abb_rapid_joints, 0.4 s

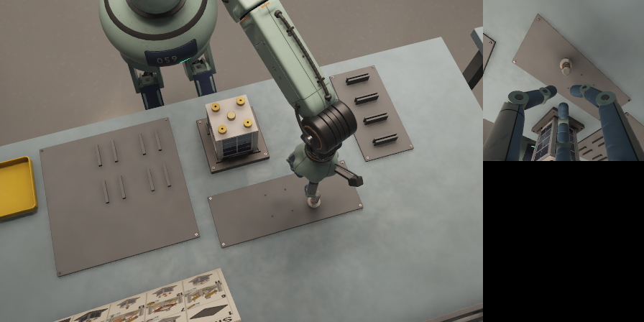R joints -19 43 67 -2 64 102, 573 203 107, -2 0 -100, 15 -99 0, 25, tips 0 -21 146, 18 10 147, -18 10 146. Torso joints 280. Base. Camera 934 -64 1136, -39 12 -91, 29 96 0
MoveAbsJ [-19.2,42.7,67.0,-2.5,64.5,101.6], vmax, fine, tool0;
g_MoveTo 25.3;
Set_thumb [0.0,-20.8,146.3];
Set_index [18.1,10.1,146.8];
Set_middle [-17.8,10.1,146.3];
Set_torso [280.0];
Set_base [0.0,0.0,0.0];

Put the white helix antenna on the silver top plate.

MoveAbsJ [-19.3,49.5,58.0,-2.6,65.9,99.7], vmax, fine, tool0;
g_MoveTo 25.6;
Set_thumb [0.0,-20.4,147.1];
Set_index [18.3,9.7,146.7];
Set_middle [-17.5,9.9,146.4];
Set_base [-0.1,0.1,0.0];
